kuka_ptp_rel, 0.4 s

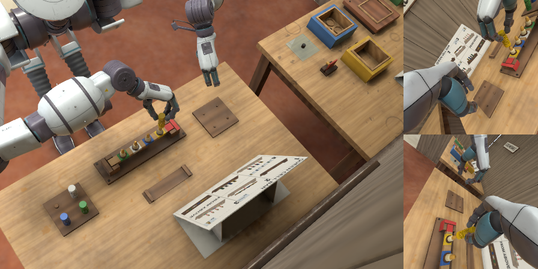R joints 136 27 -81 121 72 -65 26, 612 149 180, 29 -3 -96, 34 94 8, 16, tips 22 39 153, 30 75 154, 6 77 154. L joints 149 91 -88 135 79 -75 20, 567 391 190, 16 21 -96, -93 37 -7, 32, tips 21 -32 153, 30 -84 154, 6 -84 154. Torso joints 278. Base. Camera 1194 -291 1449, -31 36 -88, 57 81 14

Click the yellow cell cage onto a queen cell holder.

R: PTP_REL {A1 -0.55, A2 0.08, A3 -0.61, A4 1.01, A5 -1.67, A6 -0.17, A7 0.74}
R: GRIP(1.4)
L: GRIP(32.4)
